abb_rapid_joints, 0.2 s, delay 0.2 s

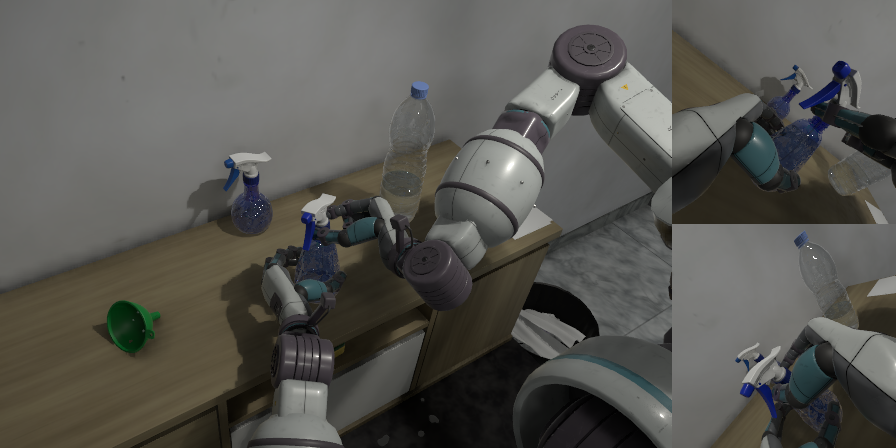R joints 140 7 -112 124 -151 102 20, 670 189 171, 71 60 -37, 62 -78 -5, 17, tips 22 28 153, 24 76 155, 9 55 80. L joints 30 47 -4 132 38 -36 91, 666 203 70, 41 -86 -30, -90 -43 0, 74, tips 22 -9 153, 30 -101 154, 6 -107 154. Torso joints 305. Camera 30 639 889, 59 -44 -68, -54 -84 7
T_ROB_R: MoveAbsJ [139.9,7.4,-111.9,124.2,-151.0,101.8,20.3], vmax, fine, tool0;
T_ROB_R: g_MoveTo 17.0;
T_ROB_R: Set_thumb [22.1,28.2,152.8];
T_ROB_R: Set_index [24.1,75.9,154.7];
T_ROB_R: Set_middle [8.9,55.2,79.7];
T_ROB_L: MoveAbsJ [30.4,47.3,-3.8,131.7,38.1,-35.6,91.5], vmax, fine, tool0;
T_ROB_L: g_MoveTo 74.5;
T_ROB_L: Set_thumb [21.7,-8.8,153.1];
T_ROB_L: Set_index [29.6,-100.5,154.3];
T_ROB_L: Set_middle [5.8,-106.8,154.1];
Set_torso [305.0];

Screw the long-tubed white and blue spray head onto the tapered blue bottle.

T_ROB_R: MoveAbsJ [139.9,7.7,-112.1,124.1,-151.3,101.4,20.2], vmax, fine, tool0;
T_ROB_R: g_MoveTo 2.0;
T_ROB_R: Set_thumb [22.4,34.4,151.7];
T_ROB_R: Set_index [24.9,69.8,153.0];
T_ROB_R: Set_middle [8.8,55.2,79.8];
T_ROB_L: g_MoveTo 59.9;
T_ROB_L: Set_thumb [21.5,-24.6,152.8];
T_ROB_L: Set_index [29.1,-91.3,153.5];
T_ROB_L: Set_middle [5.8,-102.2,154.0];
